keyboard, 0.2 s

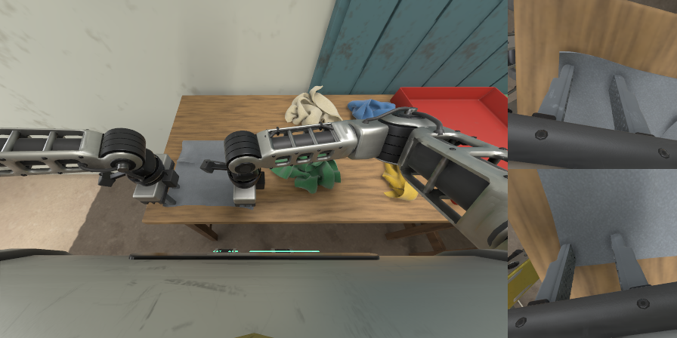R -20 452 175, 0 100 0, -1 0 100, 38. L -230 453 180, 0 100 0, -1 0 100, 38. Base. Head 0 60. Camera 1266, 0 87 50, 100 0 0

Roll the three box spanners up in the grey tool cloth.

-
